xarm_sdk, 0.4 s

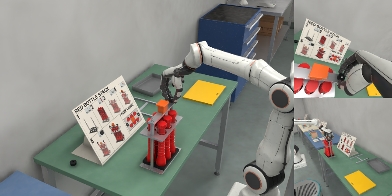R 549 -169 293, 0 1 -100, 95 -33 -1, 20, tips 20 45 176, 34 87 177, 9 86 177, -14 60 80, -31 59 72. Base. Camera -76 1024 1052, 47 -73 -49, -84 -54 0
arm.set_servo_cartesian([548.7, -168.7, 293.0, -179.5, -0.5, 70.9])
arm.set_gripper_position(126)
arm.move_thumb(20.4, 45.3, 175.6)
arm.move_index(33.7, 87.3, 177.5)
arm.move_middle(8.5, 86.2, 176.7)
arm.move_ring(-14.1, 59.9, 79.7)
arm.move_little(-30.9, 59.4, 72.0)
base.move(0.0, 0.0, 0.0)

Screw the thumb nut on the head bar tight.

arm.set_servo_cartesian([549.3, -167.5, 294.6, -179.9, 0.4, 43.6])
arm.set_gripper_position(34)
arm.move_thumb(24.9, 73.0, 165.8)
arm.move_index(31.3, 73.3, 172.5)
arm.move_middle(8.0, 75.1, 171.9)
arm.move_ring(-14.3, 60.4, 79.6)
arm.move_little(-30.4, 59.3, 71.9)
base.move(0.0, 0.1, 0.0)
